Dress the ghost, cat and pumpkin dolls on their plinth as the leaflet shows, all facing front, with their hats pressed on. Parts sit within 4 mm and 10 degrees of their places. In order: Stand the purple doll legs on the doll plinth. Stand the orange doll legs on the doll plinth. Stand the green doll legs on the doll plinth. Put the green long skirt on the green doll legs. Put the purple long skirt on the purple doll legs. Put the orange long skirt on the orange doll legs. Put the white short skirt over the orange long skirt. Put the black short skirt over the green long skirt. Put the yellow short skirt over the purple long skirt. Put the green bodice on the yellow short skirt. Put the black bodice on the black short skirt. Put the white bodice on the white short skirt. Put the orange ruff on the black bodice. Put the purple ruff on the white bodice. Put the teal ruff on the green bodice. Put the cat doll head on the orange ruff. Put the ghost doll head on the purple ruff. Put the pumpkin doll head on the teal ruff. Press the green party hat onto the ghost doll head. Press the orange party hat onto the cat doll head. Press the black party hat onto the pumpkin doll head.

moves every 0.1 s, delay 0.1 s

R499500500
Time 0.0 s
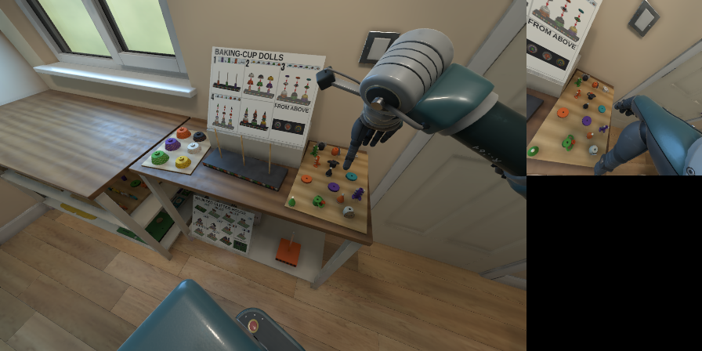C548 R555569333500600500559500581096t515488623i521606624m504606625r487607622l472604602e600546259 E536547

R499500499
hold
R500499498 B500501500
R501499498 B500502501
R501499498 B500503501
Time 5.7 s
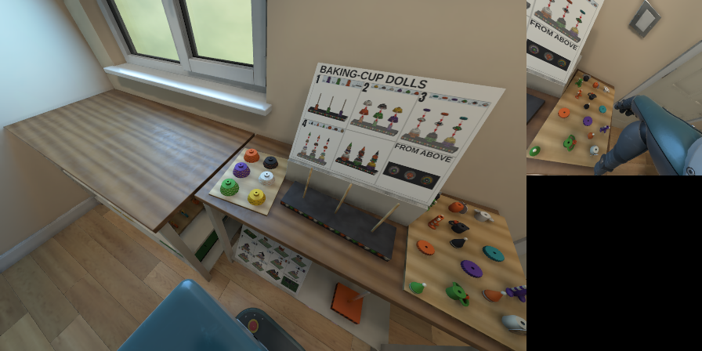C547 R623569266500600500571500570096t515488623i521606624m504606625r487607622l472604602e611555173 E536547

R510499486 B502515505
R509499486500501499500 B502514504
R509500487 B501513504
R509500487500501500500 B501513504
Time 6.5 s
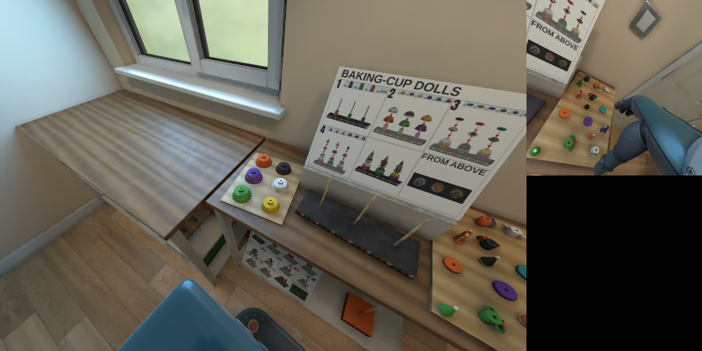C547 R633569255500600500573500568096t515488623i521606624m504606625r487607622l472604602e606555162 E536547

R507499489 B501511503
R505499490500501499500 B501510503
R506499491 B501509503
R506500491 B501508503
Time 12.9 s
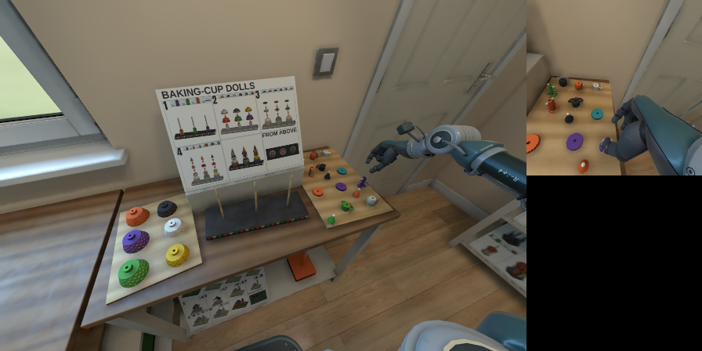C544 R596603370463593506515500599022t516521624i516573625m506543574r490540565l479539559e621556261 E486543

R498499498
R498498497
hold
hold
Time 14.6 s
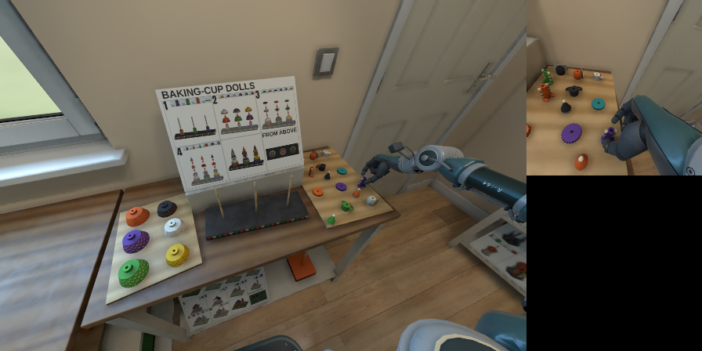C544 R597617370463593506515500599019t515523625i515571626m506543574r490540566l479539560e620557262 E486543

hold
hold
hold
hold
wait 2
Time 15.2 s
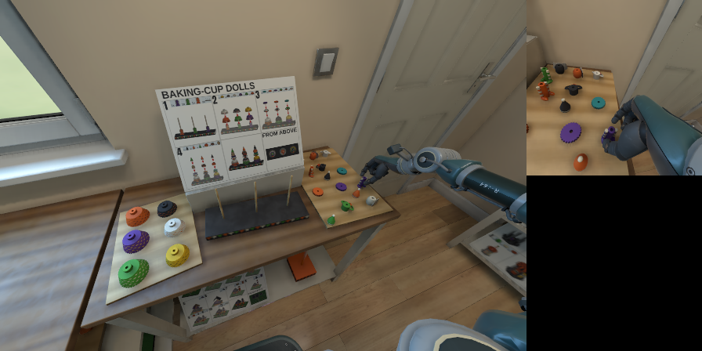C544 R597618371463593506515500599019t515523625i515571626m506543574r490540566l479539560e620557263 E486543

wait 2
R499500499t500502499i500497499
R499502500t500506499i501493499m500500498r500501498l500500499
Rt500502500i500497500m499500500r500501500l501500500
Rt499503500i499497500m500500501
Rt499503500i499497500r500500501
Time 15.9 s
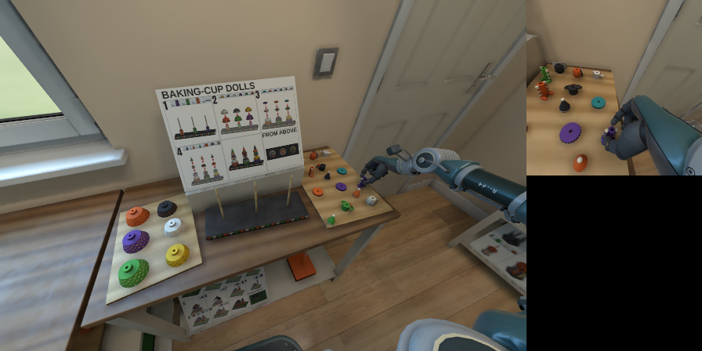C544 R597619371463593506515500599013t516527624i516566625m506543573r490541566l479539559e620558263 E486543

Ri500495500
Rt500504500i500496500
Ri500495500
Rt500503500i500495500
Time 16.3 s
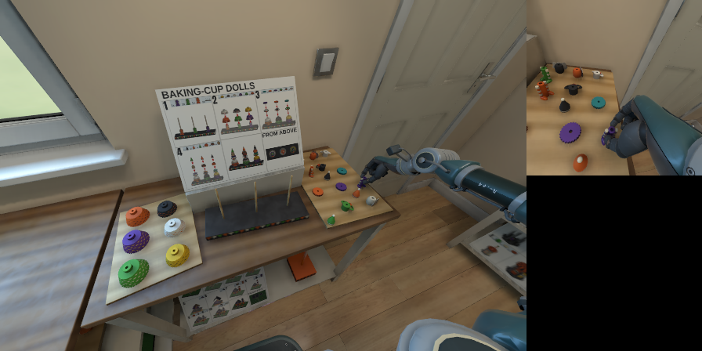C544 R597619371463593506515500599007t515531624i515562625m507543574r490541566l479539560e620558263 E486543

Rt500503500i501495500
Rt500501500
Rt501503499i501496498m500500499r500500499l500500499
Rt501507498i501493497m500500497r500500497l500500497
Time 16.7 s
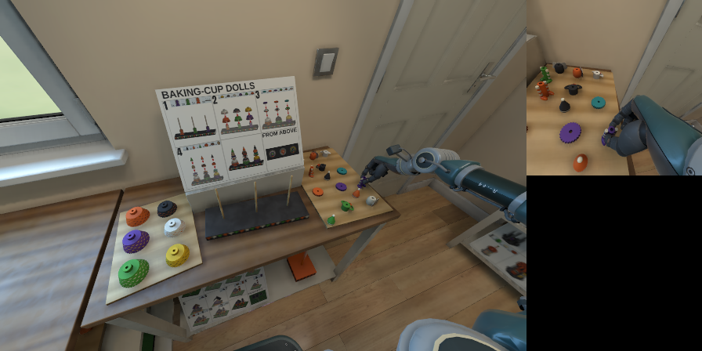C544 R597619371463593506515500599004t515532624i516558626m506543574r490541566l479539560e620558263 E486543

Ri501494498
Rt501508498m500500497r500500497l500500497
Rt501507498m500500497r500500497
Rm500500497l500500498
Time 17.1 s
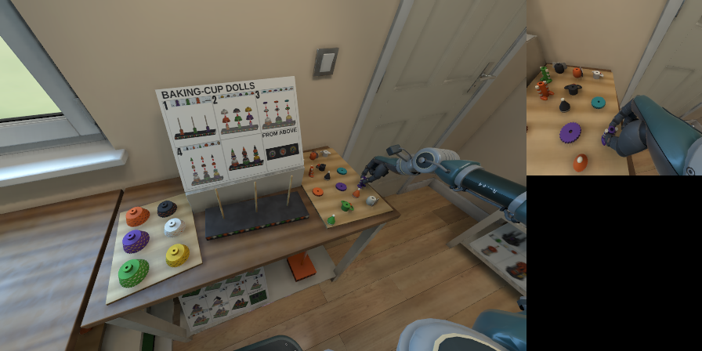C544 R597619371463593506515500599003t515533624i516558625m507543571r490540562l479539556e620558263 E486543

Ri501493498m500500497r500500497l501501498
hold
Rm500500497r499501498l500501498
R499498499
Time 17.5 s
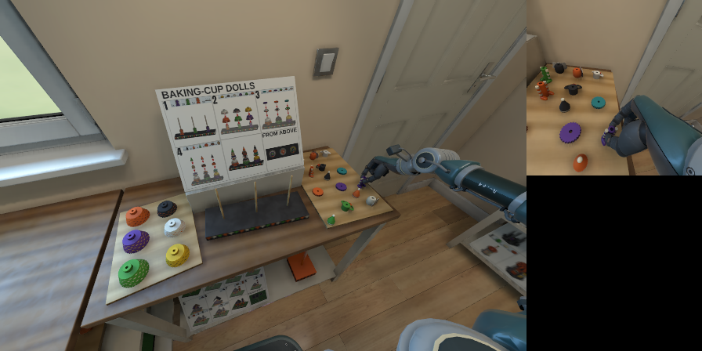C544 R597619371463593506515500599003t515533624i516558625m507544567r491540559l479540554e620558263 E486543

R499494498
R499489498m500501498r500501499l500501499
R499480498
R498472498
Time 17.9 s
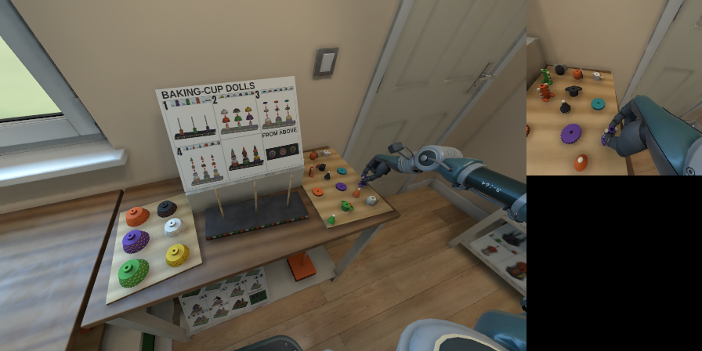C544 R597616371463593506515500599003t515533624i516557625m507544565r490542558l478541552e620557263 E486543

R494465497
R488461495500501500500
R479463492
R471468488500502500500
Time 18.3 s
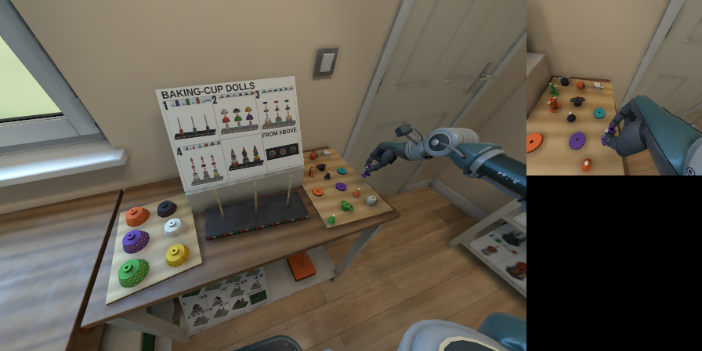C544 R594601369463593506516500599003t515533624i516557625m507545564r490542558l478541552e621556260 E486543

R465474487500502500500
R463476487500502500500
R463478487500502500500
R463478488
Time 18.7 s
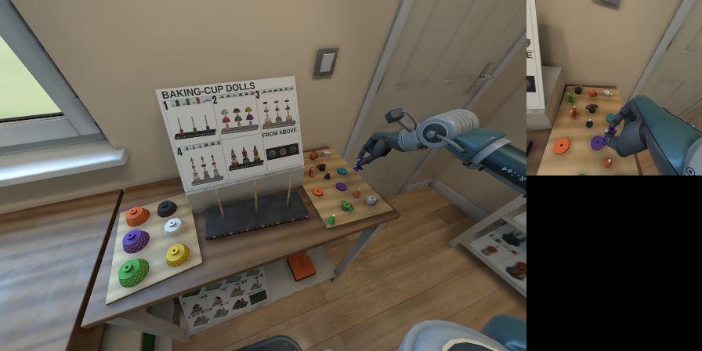C544 R579590364463593507519500598003t515533624i516557625m507545564r490542558l478541552e621555259 E486543

R462478488500501500500
R462477487500502500500
R462477486500502500500
R462479486500502501500
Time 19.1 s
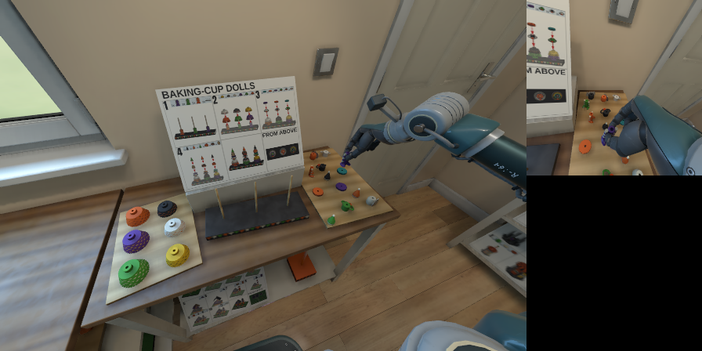C544 R564581359464593509522499598003t515533624i516557625m507545564r490542558l478541552e621555262 E486543

R461482485500502501500
R460486483500503500500
R459492483499503500500e491501524
R458497483499504500500
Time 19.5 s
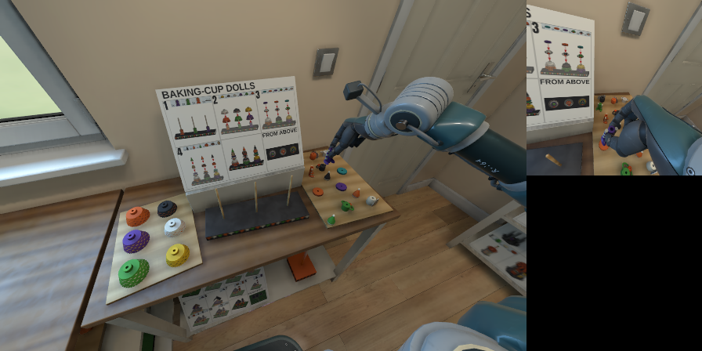C544 R547574353464593510526499597003t515533624i516557625m507545564r490542558l478541552e618557270 E486543

R460500484500504500500
R464502485500503500500
R468502487500502500500
R472502489500502500500
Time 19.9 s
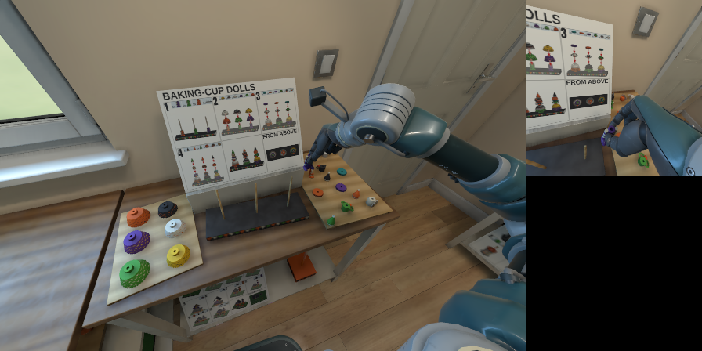C544 R531576347464592512531500595003t515533624i516557625m507545564r490542558l478541552e613560282 E486543

R477503491
R482503493
R488502495e498491505
R492501497
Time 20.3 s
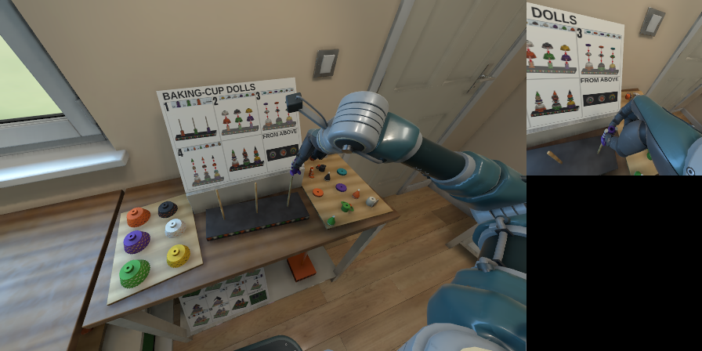C544 R523577344464593513532500595003t515533624i516557625m507545564r490542558l478541552e607561291 E486543

hold
R498500498t502506499
hold
hold
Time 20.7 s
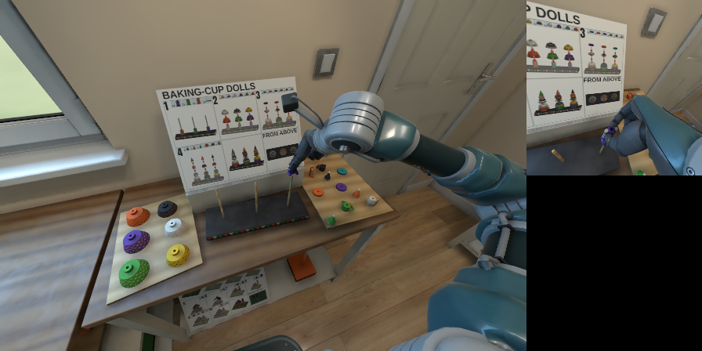C544 R521577343464592513532500595004t516533624i516557625m507545564r490542558l478541552e606558292 E486543

hold
R500502499
R500505500
R500505499
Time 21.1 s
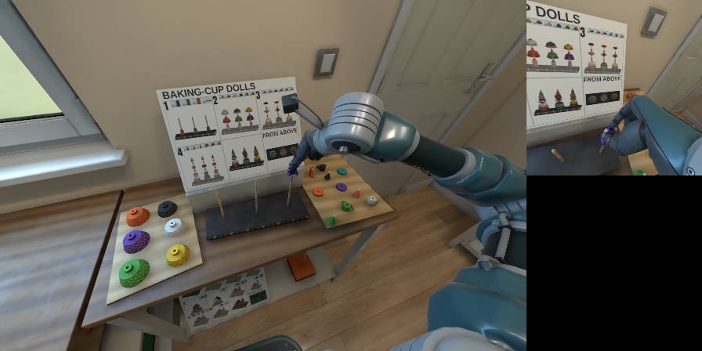C544 R522577343464593513532500595004t516533624i516557625m507545564r490542558l478541552e607558292 E486543

R500504498
R500503498
R499501499
hold
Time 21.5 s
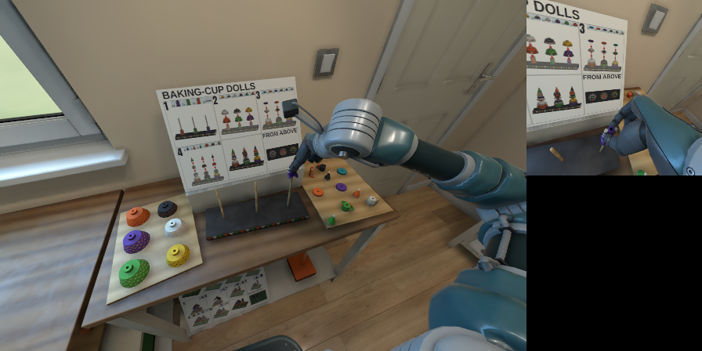C544 R522579343464592513532500595004t516533624i516557625m507545564r490542558l478541552e607559291 E486543

R499499499
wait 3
R500501499
R501503499
R500504499
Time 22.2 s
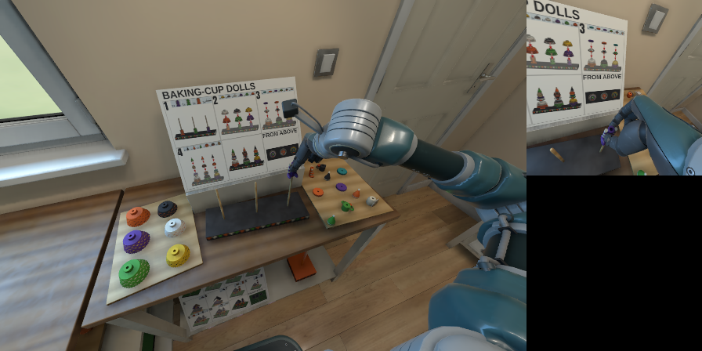C544 R522579343464592513532500595004t516533624i516557625m507545564r490542558l478541552e607559291 E486543

R499504499
R499505499
R499506499
R499505499
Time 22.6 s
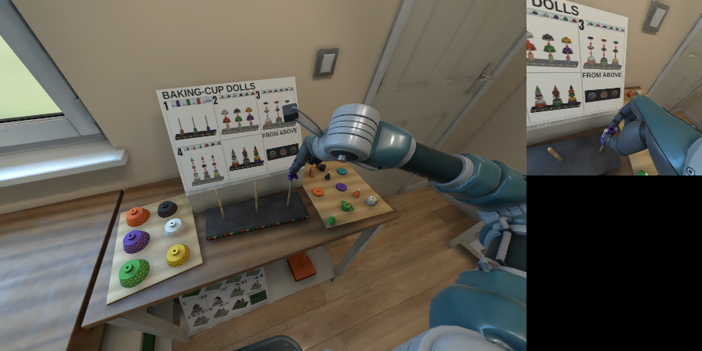C544 R522581343464593513532500595004t516533624i516557625m507545564r490542558l478541552e608560290 E486543

R499504499
hold
hold
hold
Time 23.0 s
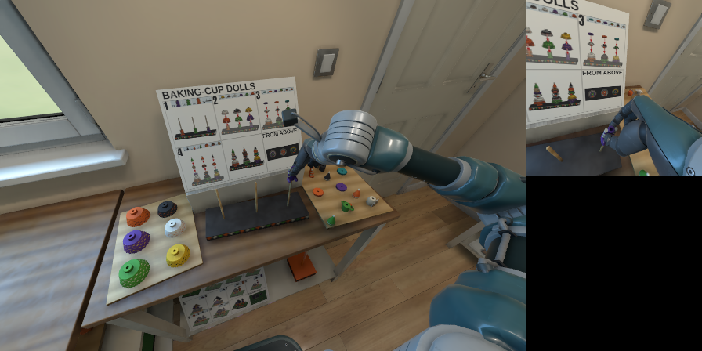C544 R522583344464592513532500595004t516533624i516557625m507545564r490542558l478541552e608560290 E486543

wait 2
R500502498
R500505498
R499509499
R499512499
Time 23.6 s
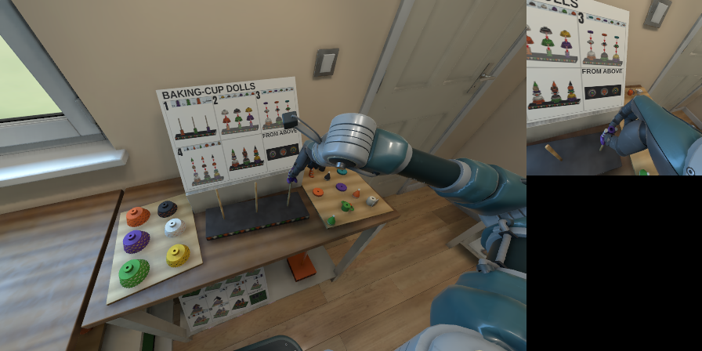C544 R522585343464592513532500595004t516533624i516557625m507545564r490542558l478541552e608561289 E486543

R500514499
R500514499
R500514499
R500514499500499500500t500507498i500494498
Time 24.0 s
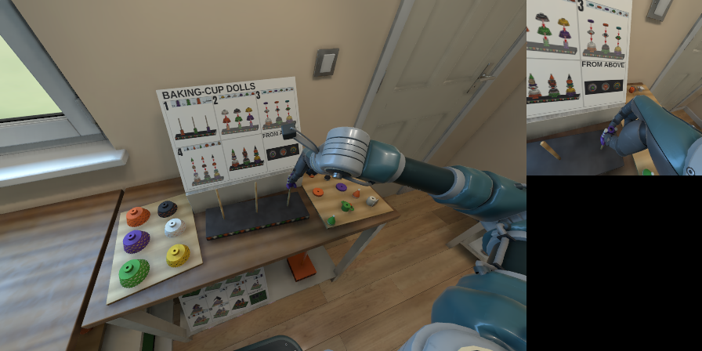C544 R522591344464592513532500595004t516532624i516557625m507545564r490542558l478541552e609562288 E486543

R499514500
R499514500
R500515499
R500514498
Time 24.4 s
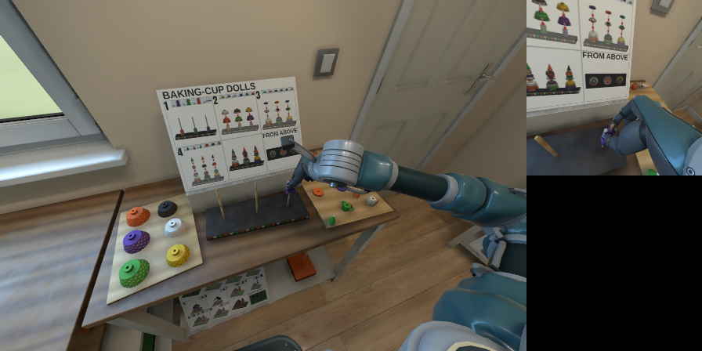C544 R522597344464592512531500595004t516532624i516557625m507545564r490542558l478541552e610564287 E486543

R500514498
R500514499
R499513499
R499510499
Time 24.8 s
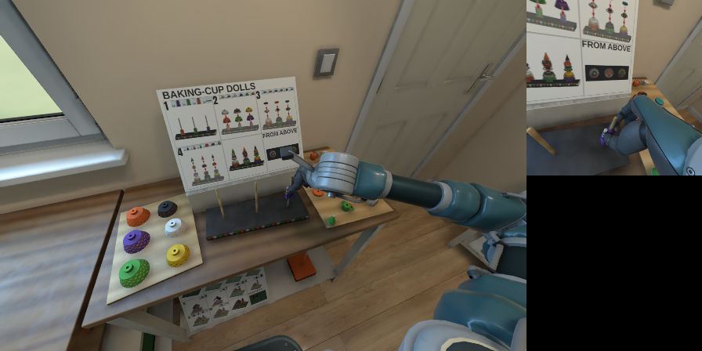C544 R522604344464592512531500595004t516532624i516557625m507545564r490542558l478541552e610565286 E486543

R499506499500499500500
R499503499
hold
hold
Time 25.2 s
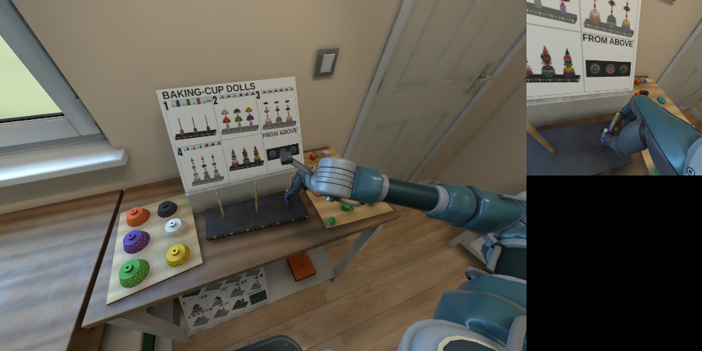C544 R522606344464592512530500595004t516532624i516557625m507545564r490542558l478541552e610566286 E486543

hold
Rt499507498
hold
hold
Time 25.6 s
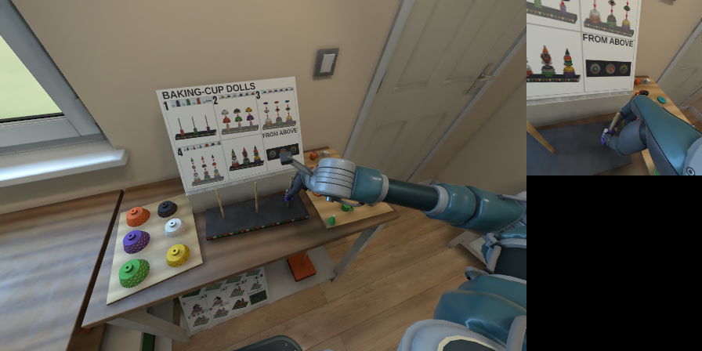C544 R522606344464592512530500595003t516533624i516557625m507545564r490542558l478541552e610566286 E486543

R500503499
R500507499
R500509499
R500510499
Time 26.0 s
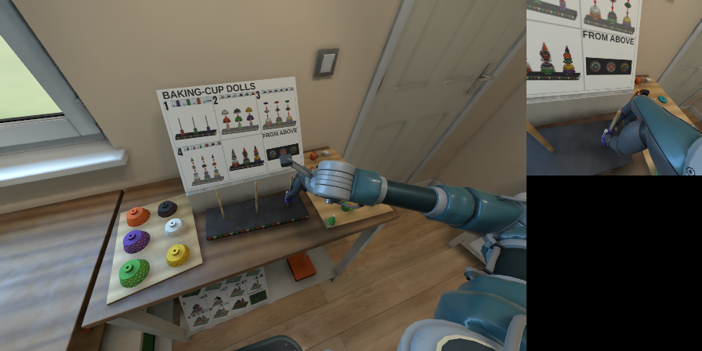C544 R522608344464592512530500595003t515533624i516557625m507545564r490542558l478541552e610567286 E486543

R500510499
R500509499
R500508499
R499506499
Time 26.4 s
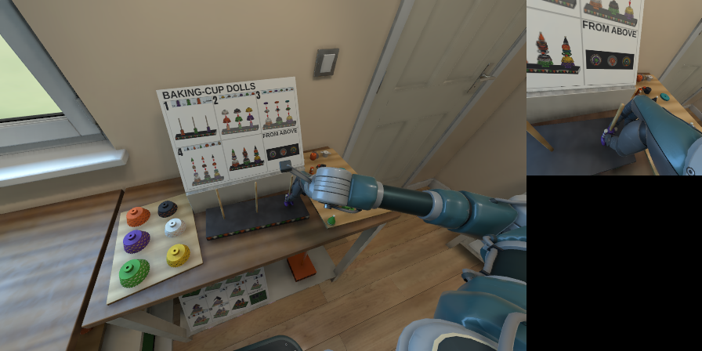C544 R522612344464592512530500595004t515532624i516557625m507545564r490542558l478541552e610568285 E486543

R499505499
R499504499
R500503499
R500502499
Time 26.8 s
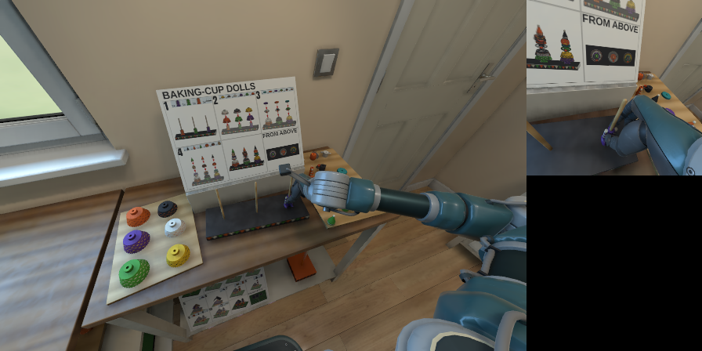C544 R522615344464592512530500595004t515532624i516557625m507545564r490542558l478541552e610569285 E486543

hold
Rt500505499i501496499
Rt500502500i500499500
Rt500499500i500501500
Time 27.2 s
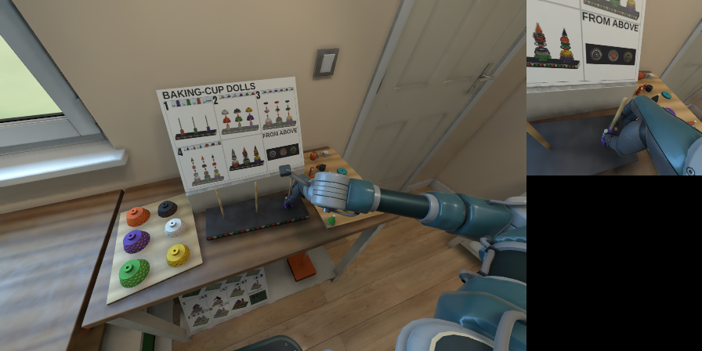C544 R522615344464592512530500595004t515532624i516557625m507545564r490542558l478541552e610569285 E486543

Rt500499500i500501500
Rt500498500i500502500
Rt500498500i499503500
Rt500495500i499507500m500500502r500500501l500499501
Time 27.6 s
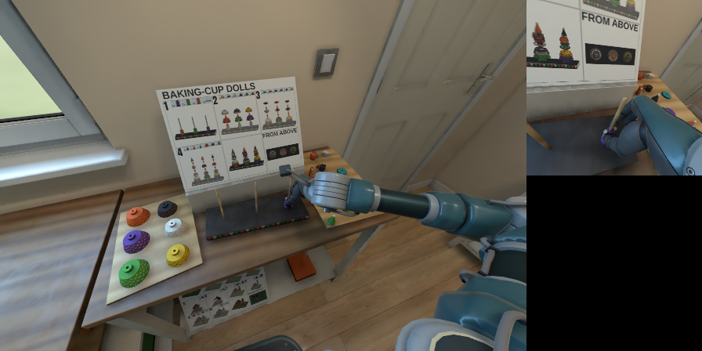C544 R522615344464592512531500595007t515530625i516559626m507545564r490542558l478541552e610569285 E486543

Rt500494500i499509500m500498504r500499504l500499504
Rt500496500m500498505
Ri500504500m500500503r500500504l500500503
Rm500500502r500501503
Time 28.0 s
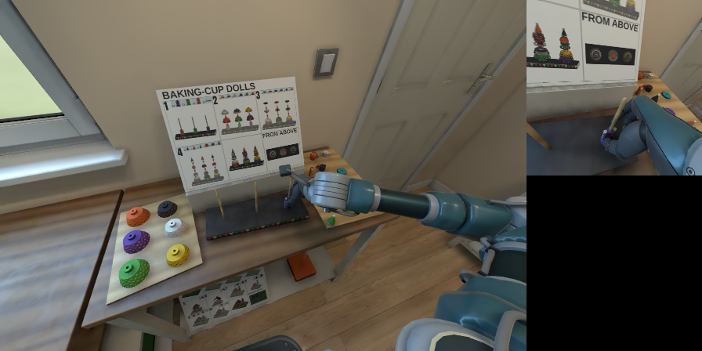C544 R522615344464592512531500595016t515525625i515568626m507543569r490541561l478540556e610569285 E486543

Rm500500502r500500502l500500502
Rr500500502
Rm500500502
Rm499500502r500499502l501499502
Rm499500502
Rm500500502
Rm500501502
